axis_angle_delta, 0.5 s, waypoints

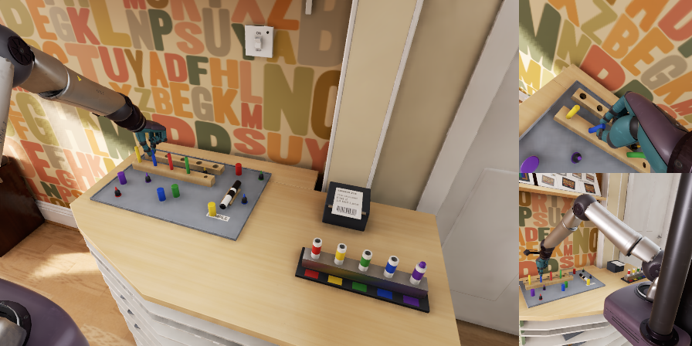R 724 222 96, 0 1 -100, 100 1 0, 2, tips 15 33 125, 16 56 127, 6 43 74, -10 40 66, -21 40 59. Base. Camera 18 -400 643, 76 26 -59, 32 -95 0

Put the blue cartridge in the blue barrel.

position: 0.0 0.0 2.1; gripper: 0.0; thumb: 0.2 1.5 -0.5; index: 0.2 -1.1 -0.5; middle: 0.0 0.0 -0.5; ring: 0.0 0.0 -0.5; little: 0.1 0.1 -0.4
base: 0.0 0.0 0.0
